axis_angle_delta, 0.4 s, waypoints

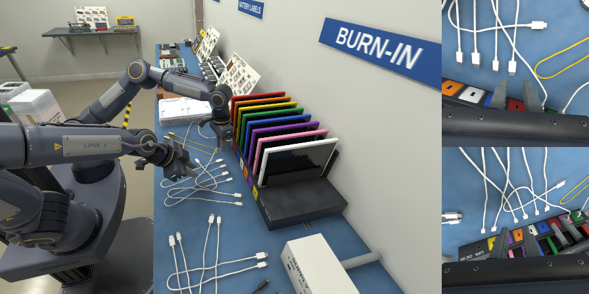R 463 -112 118, 58 21 -79, 0 97 26, 22. L 597 40 71, 1 -4 -100, -22 97 -4, 25. Base. Camera 432 -585 607, 20 74 -64, 97 -24 1

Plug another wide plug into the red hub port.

right position: 0.0 0.0 0.0; rotation: 0.11 0.51 -0.85 0.1; gripper: 2.2
left position: 0.2 -1.0 -0.6; rotation: 1.00 0.09 0.01 2.1
base: 0.0 0.0 0.0
